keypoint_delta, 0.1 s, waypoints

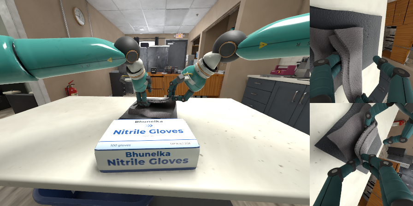R 79 120 423, -46 70 55, -45 -72 53, 2, tips 0 -11 147, 12 6 147, -12 9 148. L -34 138 471, 19 75 64, 20 -66 72, 56, tips 0 37 145, 12 -36 147, -12 -36 146. Head 3 20. Camera 1069, 0 34 94, 100 0 0

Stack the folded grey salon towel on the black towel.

R500500500498497502502504497t500518492i500488494m500486494 L485501503498495505498501499t500500500i500500500m500499500 E497499
